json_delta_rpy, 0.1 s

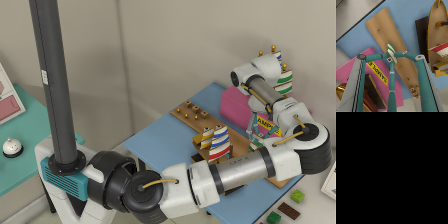R 603 -260 100, 4 -1 -100, -26 97 -2, 13, tips 0 -13 199, 11 6 199, -11 7 199. Base. Camera -501 -653 1230, 62 43 -66, 53 -84 -4

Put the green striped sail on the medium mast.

{"arm": {"position": {"x": -0.1, "y": -0.1, "z": 5.5}, "grip": 0.00, "thumb": {"thumb_x": 0.0, "thumb_y": 0.9, "thumb_z": 0.1}}}
